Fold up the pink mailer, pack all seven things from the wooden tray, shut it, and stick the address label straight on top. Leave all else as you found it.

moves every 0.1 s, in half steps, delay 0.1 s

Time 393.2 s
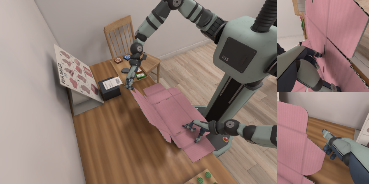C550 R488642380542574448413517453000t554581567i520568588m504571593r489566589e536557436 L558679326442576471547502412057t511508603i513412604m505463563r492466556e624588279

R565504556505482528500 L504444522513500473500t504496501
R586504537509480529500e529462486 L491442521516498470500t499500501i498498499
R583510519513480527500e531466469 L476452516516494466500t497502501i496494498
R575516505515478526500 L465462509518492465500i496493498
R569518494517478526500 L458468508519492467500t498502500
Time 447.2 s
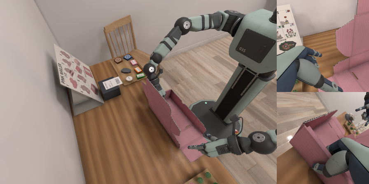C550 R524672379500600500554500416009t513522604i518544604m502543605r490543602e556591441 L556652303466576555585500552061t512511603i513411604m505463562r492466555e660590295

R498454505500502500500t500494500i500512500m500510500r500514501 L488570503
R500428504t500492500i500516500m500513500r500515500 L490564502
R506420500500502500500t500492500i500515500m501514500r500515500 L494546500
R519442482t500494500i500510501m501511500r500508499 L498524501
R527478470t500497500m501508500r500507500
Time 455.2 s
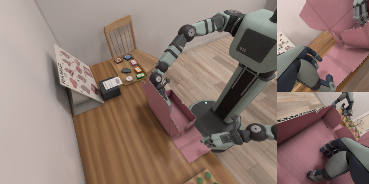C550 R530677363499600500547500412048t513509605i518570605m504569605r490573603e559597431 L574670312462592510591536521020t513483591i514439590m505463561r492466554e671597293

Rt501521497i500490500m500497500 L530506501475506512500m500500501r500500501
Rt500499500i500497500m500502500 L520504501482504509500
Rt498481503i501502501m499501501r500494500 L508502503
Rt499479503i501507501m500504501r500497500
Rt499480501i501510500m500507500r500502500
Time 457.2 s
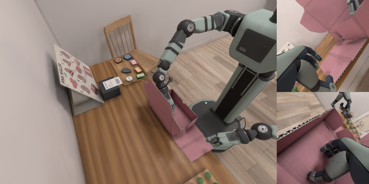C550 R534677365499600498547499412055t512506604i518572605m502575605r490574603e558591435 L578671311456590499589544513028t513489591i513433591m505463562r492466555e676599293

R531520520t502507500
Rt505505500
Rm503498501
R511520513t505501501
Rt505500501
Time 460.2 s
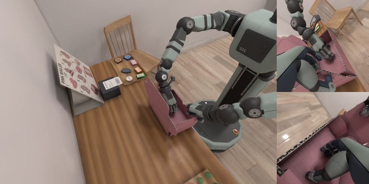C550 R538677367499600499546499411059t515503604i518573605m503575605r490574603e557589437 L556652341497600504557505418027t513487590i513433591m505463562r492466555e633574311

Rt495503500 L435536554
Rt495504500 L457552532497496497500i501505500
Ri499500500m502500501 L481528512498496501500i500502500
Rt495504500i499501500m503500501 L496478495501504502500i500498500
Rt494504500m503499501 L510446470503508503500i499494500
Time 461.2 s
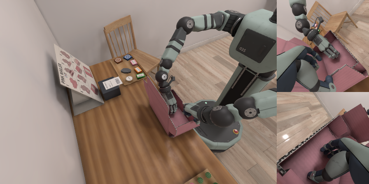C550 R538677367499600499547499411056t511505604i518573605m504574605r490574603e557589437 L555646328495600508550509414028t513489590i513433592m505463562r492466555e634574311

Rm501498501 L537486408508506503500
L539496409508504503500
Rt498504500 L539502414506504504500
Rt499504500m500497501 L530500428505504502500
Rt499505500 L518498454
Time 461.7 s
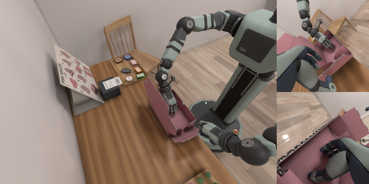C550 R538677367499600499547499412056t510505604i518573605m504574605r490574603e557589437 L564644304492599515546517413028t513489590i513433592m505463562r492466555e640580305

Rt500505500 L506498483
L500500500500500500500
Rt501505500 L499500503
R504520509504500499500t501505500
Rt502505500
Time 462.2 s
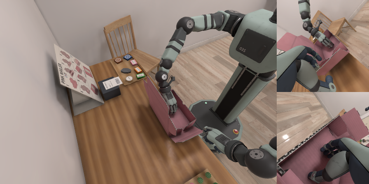C550 R538677367499600498547499412056t510505604i518573605m504574605r490574603e557589437 L565644302492598515545517413028t513489590i513433592m505463562r492466555e640581304

Rt502506500m500497501 Lt500500501i500499501m500500501
Lt501504507i500494508m500500510r500501504
Rt503506500 Lt502510512i502486513m499492527r499499521
Lt499517512i503483511m498467539r498477542
Lt501517506i504488504m499450531r498454542
Rt503506501 Li504495500m499462516r499446524
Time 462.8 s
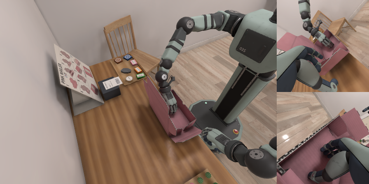C550 R538677367499600498547499412056t511505604i518573605m504574605r490574603e557589437 L565644302492598515545517413059t513502604i515415605m504446598r490458589e640581304

Rt504506501m499496501 Lt499506499i502498499m500478502r500467506
Lm500489500r500483498
hold
Lm500496500
Rt505506500
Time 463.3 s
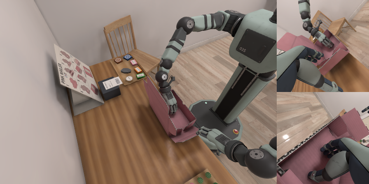C550 R538677367499600499547499412055t511506605i518573605m503574605r490574603e558589437 L565644302492598515545517413081t512511603i517415605m503411606r490411602e640581304

L499510498505500502500t500497501i500501500m500503500r500504500
L498528490516498507500t500495502i500502500m500505500r500506500
Rt505505500 L496542480524498512500
Rt505505500 L496550474528498517500t500496501m500504500
Rm500496500 L496554480526498516500t500489502i500499500m500501500
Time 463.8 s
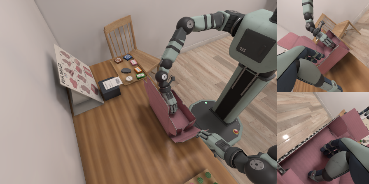C550 R538677367499600499548499412055t512506604i518573605m503573605r490574603e558589437 L564652298484594531544535417076t512506604i517420607m503415606r490416602e638597304

Rt505505500 L495552493522498513500t500499500i501494498
L495538509516498509500t500501500i501497499m500501500
L500520511508498503500t500489501i500502500m500504500
Rt505504501m499496501 Lt500501500i500495499m500500499
L501498504t500503499i500496498m500500499
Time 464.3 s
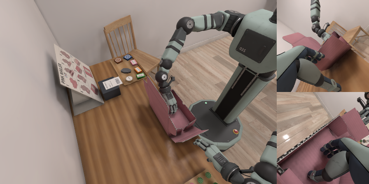C550 R538677367499600499548499412055t512506604i518573605m504574605r490574603e558589437 L563660298477588542542547423066t512498606i517422607m503418605r490416602e631613310

L501498504500500500500t500495500i500498499m500502500
Lt501479500i500508501m500507500
Rt506504500 Lt500503499i500494498m500499500
Li500493498m500497500
hold
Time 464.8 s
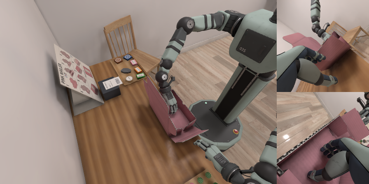C550 R538677367499600499548500412055t512506605i518573605m503573605r490574603e558589437 L563660298477588542542548423065t512498606i517421607m503419605r490416602e630614311

L502502506500498500500
L503508514501490502500
L507510519504484505500
L506504526506484504500t500497500i500495498m500504500r500504500
L494494539503490503500t500495500i500499498m500505500r500506500
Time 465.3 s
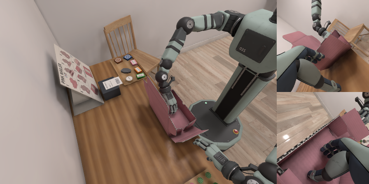C550 R538677367499600499548499412055t513506604i518573605m503573605r490574603e558589437 L564662300472587542547550427072t512504605i517420607m503417605r490416602e643608302

L484486547500496500500i501502498m500505500
L479478549497502499500i500501499m500501500
L472472550494506496500t501486500i500503501m500505500r500503500
Rt505503500 L471474552489508494500t502470497i500512501m500510499r500504500
L470476555483510490500t503458490i500522500m500515498
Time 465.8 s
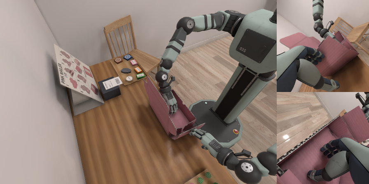C550 R538677367499600499548499412054t513506604i518573605m503573605r490574603e558589437 L559657312474588540548548426056t513492605i517422606m503424605r490423602e642600301

Rt504503501 L469478553477512485500t503463486i500523496m500516497r500505500
L469482551474514484500t499519502i500496499m500497501
Rt504502501 L469490551475516486500t498532507m500491502
L470502549481514490500t498524507i500495501m500499502r500509500
L476518542490510495500t499510501i500500499m500501501r500505500
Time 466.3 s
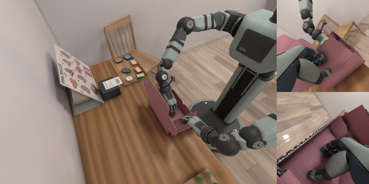C550 R538677367499600499548500412054t513506605i518573605m503573605r490574603e558589436 L551653325488597523542525413039t513484604i517432606m503431605r490429602e629588310

Rm500497500 L485534534495506498500t500505500i500498499m500499500r500499500
L490544523500504500500t500509500i500490500m500492500r500492500
Rt504501500 L493546514497502499500t500501500i500496500m500498500r500499500
L497542508489500494500t500501500i500496500m500497500r500499500
Rm500498501 L498538505479500491500t500495500i500504500m500503500r500504500
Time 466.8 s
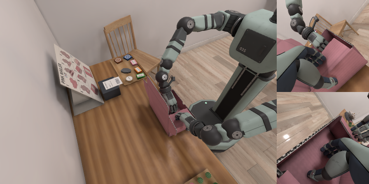C550 R538677366499600499548500412054t513506605i518573605m503573605r490574603e558589436 L548663331491598519539520410048t513491605i517429605m504431605r490430602e623593315

Rt503501500 L497536508474500489500t500495500i500505500m500504501r500505500
L497536510471500486500t500495500m500500501
L498532507468498485500t500496500i500499500r500505500
L499526503469498486500t500496500r500505500
Rt503500500 L501516497475500491500t500496500r499500500
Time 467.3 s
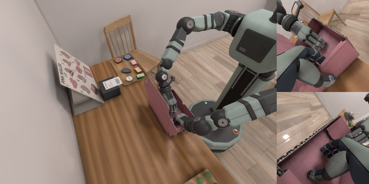C550 R538677367499600499547499412054t513506605i518573605m503573605r490574603e558589437 L547671332502600494540493409041t513485605i517432605m503431605r490435602e616589324

L502508495484500493500t500496500r500499500
L505504496t500496500
Rt502499500 L504500499502500499500t500496500
Lt499496500
L502498499503500501500t499496500r500501500
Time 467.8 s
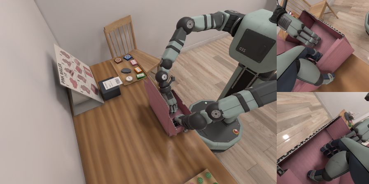C550 R538677367499600499547499412055t513506604i518573605m504573605r490574603e558589437 L548673331506599486539484409036t513479605i517430605m503430606r490434602e615588326

L502500499503500503500t500496500r500501500
L502500499505500502500t500496500r500501500
Lr500501500
L502498499503500501500t500497500r500501500
Rm499498501 L501498502505500502500t500497500r500501500
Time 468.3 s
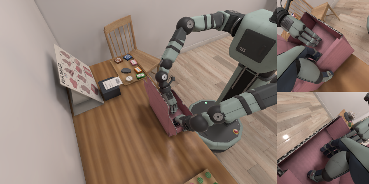C550 R538677367499600499547499412055t513506604i518573605m503573605r490574603e558589437 L548672331504599489539488409031t513474605i517430605m503430606r489433602e616588324

Rt502499501 L501498502t500497500
L501498502503500501500t500496499i500503500m500502500
Rt502499501 L501498502503500501500t502481493i500512499m500507499r500503500
L501498502505500502500t504468483i500521496m500511497r501505499
Lt506464478i500523495m500512497r501506499
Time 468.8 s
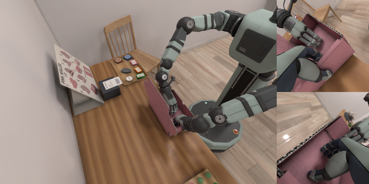C550 R538677367499600499547500412055t513505605i518573605m503572605r490574603e558589437 L549672331503600493540492409018t513467603i518438605m503436605r489435602e617589323

Rm500500501 L498496505503500503500t506467479i499520494m500510497r500506499
Rt501501500 L497494508t505469480m500509498
Rm500502501 L497494510503502501500t505470481r500505500
Rm499504501 L495492510t505473483i500515495m500506499r500504500
Rt500504499m499505501 Li501516495r500504500
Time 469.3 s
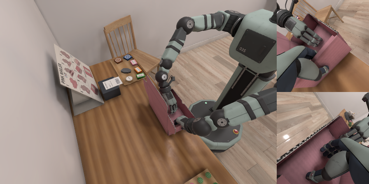C550 R538677367499600499547499412056t514502605i518572605m503569605r490574603e557589437 L549672330502600495540495409004t512460601i516444603m503443603r490442601e618590322

Rm500506501 Lr500504499
Rt500505499m500507501 Lt506472482i500517495m500507498r500505499 B501497501
Rt500505500 Li499517494 B504487504
Rt500505500i500501500m500507501 Lt505471481 B509473508
Rt499504501i500500501m500507502 Lt505470480 B514459511
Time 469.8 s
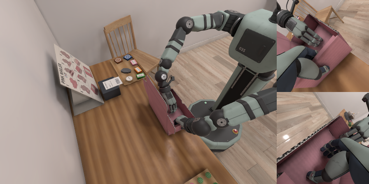C550 R537677368500600499548500412055t514505604i518574605m503571605r490574603e553590440 L547672331502600495541495409004t513461602i518445604m503444603r489444602e615590326

B517451513
Rt496503501i499498501m499507502 B518449514
B517451514
Rt494502500 Lt507469480i500515495 B514460511
Ri499497500m498507501 Lr501505499 B509474507
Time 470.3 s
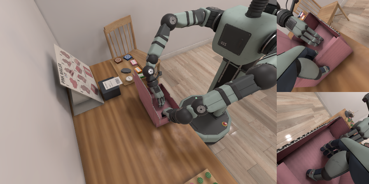C550 R519677381500600499552499415054t516507605i518575606m504572605r490574603e533589452 L531672345503600495545494411004t512461602i517446604m503444603r489443602e600590341

Rt493502500 B504488503
Rt493501500
Rt492501500i500497499
Rm499507501 Lt506470480i499515494m501506497
L498496507500500500500m501507497r500506498
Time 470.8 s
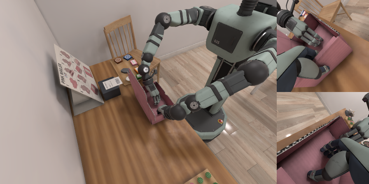C550 R516677383500600499553500415055t513505605i517571605m503573605r490574603e530589454 L528672347502600495546495411004t513461603i518445605m503444604r490443602e598590343

Ri500501500
hold
Rt495503499i500502500
hold
hold
R500500500500500500500m500506502 L500500500500500500500
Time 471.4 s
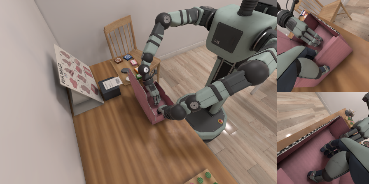C550 R516677383500600499553499415055t512506604i517572605m503574605r490574603e530589454 L528672347502600495546494411004t513461603i518445605m504444603r490444602e598590343

Ri501502501
Rt501500500i501501500 Lt505472481
Rt504498501m500501500
Ri500499500m499500500 Lt505474484i499515494
Rm500499499 Lt502488494i499507498m500503499r500502499
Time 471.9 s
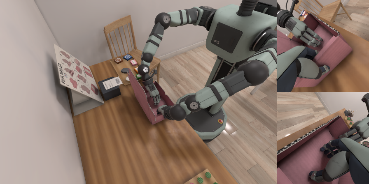C550 R515677383500600499553499415057t511506605i518574605m503577606r490574603e530589454 L528672347502600495546495411004t513461602i518445604m504444603r490444602e598590343

Rm500498500 Lt500501500i500500501m500500501r500499500
Rt501500500 Li500499500m500499500
Rm500497500 Lr500499500
Lt500500499i500499499m500499499r500499500
Rm500496500 Lt500501500i500498500m500498500r500498500
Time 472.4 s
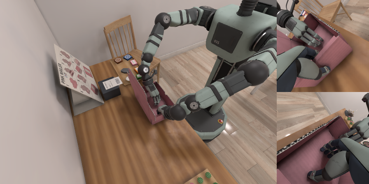C550 R515677383500600499553499415057t512505605i518573605m503576605r490574603e530589454 L528672347502600495546495411008t513463603i518442605m504442604r490442602e598590343

Lt500507500i500494500m500494500r500494500
Rm500496500 Lt500519501i500490500m500489501r500491500
Rt501500500 Lt500521501i499490500m500489501r500492500
Li499495500m500494501r500496500
Lt499508501
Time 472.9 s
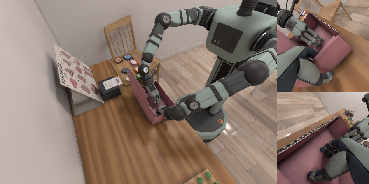C550 R515677383500600499553499415055t512505605i518573605m503573605r490574603e530589454 L528672347502600495546494411040t513484604i518432605m504430605r490432602e598590343

R502500506 Li500501501m500501501r500501500
R494480502502502499500m501498500 L501482504i500502500m500502500r500502500
R485454500502506499500 L498460505503502501500i500503500m500503500r500503500
R480426497500510500500m501500500 L494436507506504504500i500503500
R476414499500512500500t500499500i500501500m500502500 L492420512508504503500m500503500
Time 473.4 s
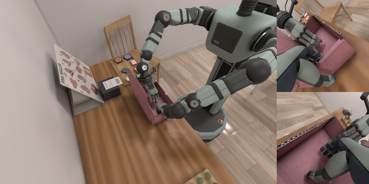C550 R512669382500600500549500413055t513505605i518573605m504571605r490574603e530583456 L527665348501600497545497411040t512486605i518434605m504433605r490435602e599586343

R471414514500514500500t500496500i500504500m499506500r500504500 L485434527507504502500m500503500
R467426537500514500500 L478468543
R466444561500512500500i500503500 L482498537
R465464576500510500500 L492514518
R471476574500510500500 L500522504
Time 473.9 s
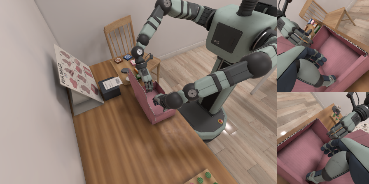C550 R503651394500600499538500408063t513502605i518577606m503577605r489578603e530571468 L522658355501600500543500410038t512486605i518435605m504436605r490435602e597583346

R479484562502508499500 L504526500
R489490539 L506526500
L506526500
L506528500
Lt501500500
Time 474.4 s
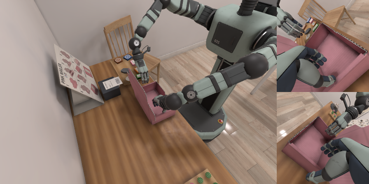C550 R500649403500600500535500406063t513501605i518577606m503577605r489578603e530569474 L522660355500600499543499410037t512486604i518435605m504436605r490435602e596585346

L506528498
L506528500
hold
hold
Lt500500501
R499502496
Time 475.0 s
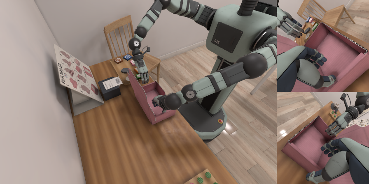C550 R500649403500600500535500406063t513501605i518577606m503577605r489578603e530569474 L522660355500600498543498410037t513486604i518435605m504436605r490435602e596586347

hold
Lt499500502
Lt499501502
hold
R499500498
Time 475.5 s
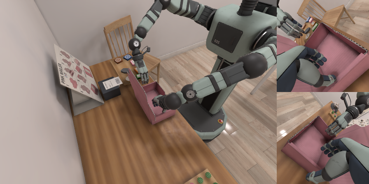C550 R500649403500600500535500406063t513501605i518577606m503577605r489578603e530569473 L522660355500600498543498410038t513486605i518435605m504436605r490435602e596585347

hold
R501500497500504500500 L510518498t500497500i500502500m499502500r500502500
R506500500498510501500 L517486495506498500500t500496499i500501500m499500500r500503500
R512500504498518501500 L533460485508492499500t502485497i500508499m500504499
R521496511497526503500e501488536 L560450468509484496500t503473492i500515497m500508498
R528496517495532504500e502488542 L589460452512478493500t503472490i500516496m500509498
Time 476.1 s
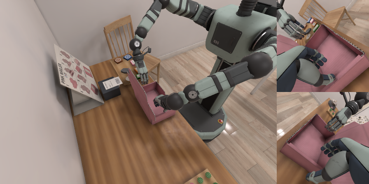C550 R501650403499600499523499403063t513501605i518577606m503577605r489578603e530567479 L528654351503600502549501413018t514472602i518443604m503440604r490438602e603578341

R527496515494534502500 L598472444513474490500t499511502i500496501m500499501
R524500512496534501500 L596480438513472489500
R523502508496534501500 L591480441513474489500e582490457
R521502511495534504500 L593478442513474489500
R524502512495534504500 L596478443513474489500
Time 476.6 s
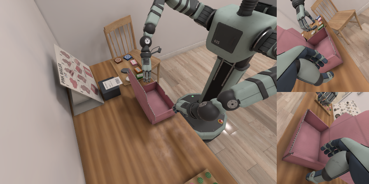C550 R508650406496600495491495401063t513501605i518577606m503577605r489578603e532563488 L554648335510598516569505428030t513482604i518440605m503439605r490438602e628571327

R525502514496534501500 L596478445511472489500t500501500
R522502513496534501500 L598480442511472489500
R522502513496534501500 L598482438513474489500
R521502511495534504500 L596482438513474489500
R521502511495534504500 L594480439511474489500
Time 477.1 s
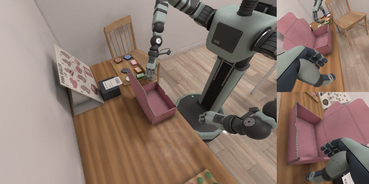C550 R513651409492599493463491408063t513501605i518577606m503577605r489578603e534560490 L577643321513595528584504446031t513482604i518440605m503439605r490438602e651569323

R521504511496532501500 L592478444511474489500
R521504511496530501500 L580478453511478489500
R516502509496522501500 L560484466507484491500
R509500507498514501500 L539490478504490494500
L518494491501494497500
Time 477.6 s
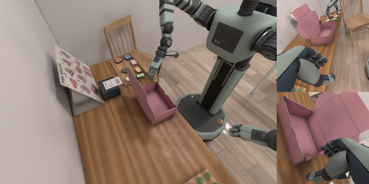C550 R518651411488599492440487421063t513501605i518577606m503577605r489578603e535557485 L598638308514591539594501465031t513482604i518440605m503439605r490438602e663569324

hold
hold
L501498504
hold
hold
R504500505
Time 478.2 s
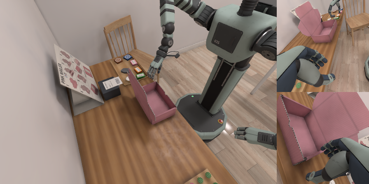C550 R518651411488599493439487422063t513501605i518577606m503577605r489578603e535557485 L599638307514591540594500467031t513482604i518440605m503439605r490438602e663569324

hold
hold
hold
B504497498
B514488494
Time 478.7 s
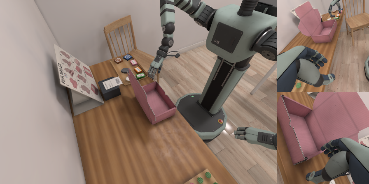C550 R518652411488599493439487422063t513501605i518577606m503577605r489578603e535557485 L599638307514591540594500466031t513482604i518440605m503439605r490438602e662569324

B525478490
B535470487
R488506507 B541465484
B543462483
B540465484
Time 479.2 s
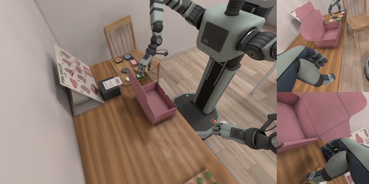C550 R494652421488599493436487425063t513501605i518577606m503577605r489578603e512557495 L570638313516591539593500462031t513482604i518440605m503439605r490438602e631569328

B533471486
B524479489
B512489495
hold
hold
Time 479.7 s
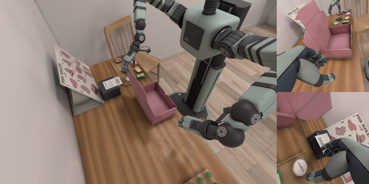C550 R476652430488599493433487427063t513501605i518577606m503577605r489578603e500557502 L548638320518591538591500459031t513482604i518440605m503439605r490438602e614568331

hold
hold
hold
hold
hold
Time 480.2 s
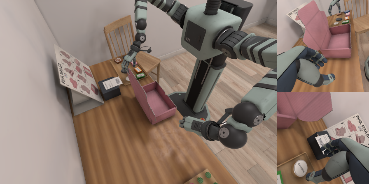C550 R476652430488599494433487427063t513501605i518577606m503577605r489578603e500557502 L548638319517591539591500459031t513482604i518440605m503439605r490438602e614569331

hold
hold
R501504502
R498530501
R496558501
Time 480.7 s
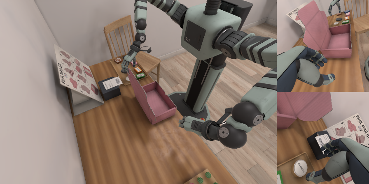C550 R477653429488599494433487427063t513501605i518577606m503577605r489578603e499559500 L549638319517591539591500459031t513482604i518440605m503439605r490438602e614569331

R496570500
R495568498
R492560497
R492550497
R496542500
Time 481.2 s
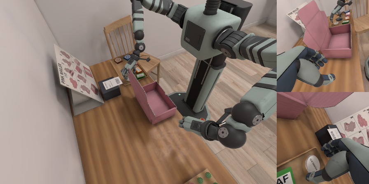C550 R475671428488599494433487427063t513501605i518577606m503577605r489578603e493571495 L549638319517591539591500459031t513482604i518440605m503439605r490438602e614569331

R497532503
R499518503
hold
hold
Rt500501500i500499500m500498500r500499500
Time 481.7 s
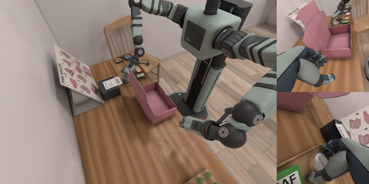C550 R474676428488599494433487427064t512501605i518577606m503577605r489578603e491575493 L549638319517591539591500459031t513482604i518440605m503439605r490438602e614569331

Rt500505500i500496500m500495500r500496500
Rt500508500i500492500m500492500r500492500
Rt500512500i500490500m500490500r500490500
Rt500512500i500496500m500495500r500496500
Rt501505500i500496500m500495500r500496500
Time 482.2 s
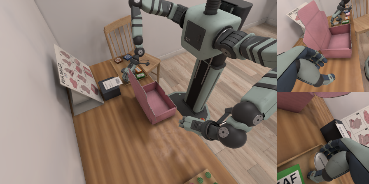C550 R474676428488599494433487427048t512508604i518568606m503568606r490569603e491575493 L549638319517591539591500459031t513482604i518440605m503439605r490438602e614569331

Ri500499500m500499500r500495500
Rt501509499i500495499m500497499r500494500
Rt501516499i499492499m500495499
Rt501518498i499492499
Rt501519498i499491499m501492499r500497499
